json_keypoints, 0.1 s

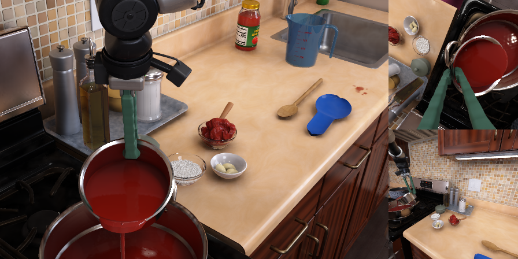R 532 426 1118, 13 -17 -98, -60 77 -21, 5. Camera 73 902 1559, 49 -69 -53, -79 -60 5
{"arm": {"points": [516.0, 446.9, 1235.4, 539.3, 416.8, 1120.9, 524.3, 436.2, 1115.5]}}

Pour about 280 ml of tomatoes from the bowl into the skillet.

{"arm": {"points": [514.1, 448.7, 1238.5, 536.4, 419.9, 1123.7, 524.4, 435.3, 1119.3]}}
